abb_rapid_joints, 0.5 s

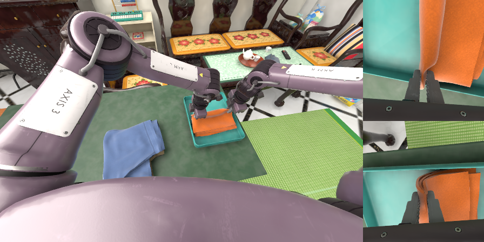R joints 107 46 -126 96 -55 1 37, 550 -249 836, 21 5 -98, -95 -21 -22, 12. L joints 106 -9 -124 80 -59 10 102, 510 -63 837, 21 5 -98, -95 -21 -22, 9. Torso joints 679. Base. Head 2 58. Camera 126 0 1376, 53 2 -85, 4 -100 0
T_ROB_R: MoveAbsJ [106.6,45.7,-126.1,96.3,-54.8,1.1,37.2], vmax, fine, tool0;
T_ROB_R: g_MoveTo 12.2;
T_ROB_L: MoveAbsJ [106.3,-8.7,-124.2,79.7,-58.8,9.5,101.8], vmax, fine, tool0;
T_ROB_L: g_MoveTo 9.4;
Set_torso [679.5];
Set_base [0.0,0.0,0.0];
Set_head [2.1,57.5];

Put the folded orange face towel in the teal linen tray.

T_ROB_R: MoveAbsJ [101.3,47.0,-123.5,95.2,-49.6,-5.0,34.7], vmax, fine, tool0;
T_ROB_R: g_MoveTo 8.7;
T_ROB_L: MoveAbsJ [103.1,-9.7,-126.0,78.0,-58.3,2.4,101.6], vmax, fine, tool0;
T_ROB_L: g_MoveTo 7.1;
Set_torso [677.6];
Set_base [-0.1,0.2,0.0];
Set_head [2.2,57.5];
